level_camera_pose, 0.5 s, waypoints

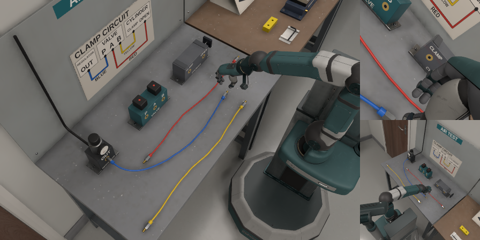R 185 1151 907, 4 100 6, -83 0 56, 27, tips 15 26 124, 21 68 125, 4 68 125. Base. Camera 1238, -1 85 53, 100 1 0
R546788477504600506417500556027t500500500i500500500m500500500 B500500500

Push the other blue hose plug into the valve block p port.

R548792478505600508416500555027i500500501m500499500
